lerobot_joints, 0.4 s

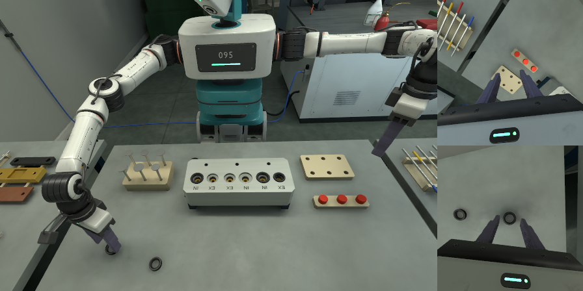R joints 88 24 -104 32 -81 75 -154, 662 -336 42, 10 -3 -99, -30 -96 0, 59. L joints 112 75 -95 96 -82 106 -107, 418 445 228, 0 0 -100, 78 -63 0, 55. Torso joints 341. Base. Camera 861 58 664, -70 -11 -71, -9 99 -7
{"right_j1.pos": 87.5, "right_j2.pos": 23.9, "right_j3.pos": -104.3, "right_j4.pos": 32.5, "right_j5.pos": -80.9, "right_j6.pos": 74.7, "right_j7.pos": -154.4, "right_grip.pos": 46, "left_j1.pos": 112.1, "left_j2.pos": 74.8, "left_j3.pos": -94.7, "left_j4.pos": 96.1, "left_j5.pos": -82.4, "left_j6.pos": 106.0, "left_j7.pos": -106.8, "left_grip.pos": 43, "t1.pos": 340.8, "forward.pos": 0.0, "left.pos": 0.0, "turn_left.pos": 0.0}

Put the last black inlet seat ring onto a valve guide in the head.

{"right_j1.pos": 86.5, "right_j2.pos": 23.3, "right_j3.pos": -104.3, "right_j4.pos": 31.6, "right_j5.pos": -81.0, "right_j6.pos": 73.8, "right_j7.pos": -154.5, "right_grip.pos": 46, "left_j1.pos": 112.1, "left_j2.pos": 74.7, "left_j3.pos": -94.7, "left_j4.pos": 96.0, "left_j5.pos": -82.4, "left_j6.pos": 106.0, "left_j7.pos": -106.9, "left_grip.pos": 43, "t1.pos": 340.8, "forward.pos": 0.0, "left.pos": 0.0, "turn_left.pos": 0.0}
